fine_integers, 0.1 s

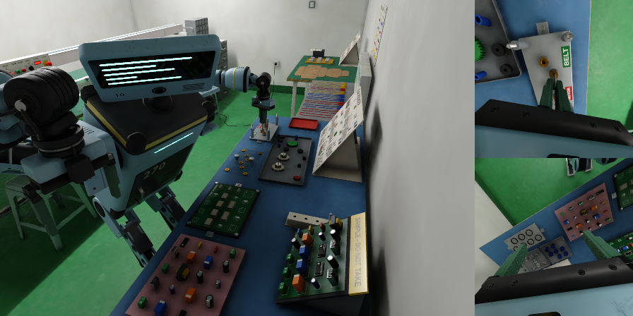R 378 -395 345, 0 0 -100, 0 100 0, 110. L 120 648 77, 0 0 -100, -100 9 0, 6. Base. Camera 843 -562 682, -51 69 -51, 81 58 -2
37847,-39496,34509,0,31396,-11,11000,12006,64785,7682,21149,-23204,5,642,0,0,0

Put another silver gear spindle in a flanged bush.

37839,-39494,34508,-9,31399,-10,11000,12002,64791,7183,21152,-23205,-4,44,-6,6,1
